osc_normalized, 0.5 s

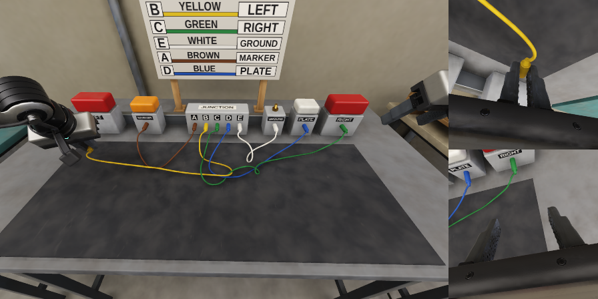R 449 -384 172, 50 -1 -86, -2 -100 0, 66. L 488 364 61, 46 19 -87, -37 93 0, 12. Base. Head 0 43. Camera 123 0 386, 73 0 -68, 0 -100 0

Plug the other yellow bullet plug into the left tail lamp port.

[0.000, 0.000, 0.000, 0.000, 0.000, 0.000, -0.19, 0.040, 0.060, -0.007, -0.001, 0.002, -0.125, 1.00, 0.000, 0.000, 0.000, 0.000, 0.000]
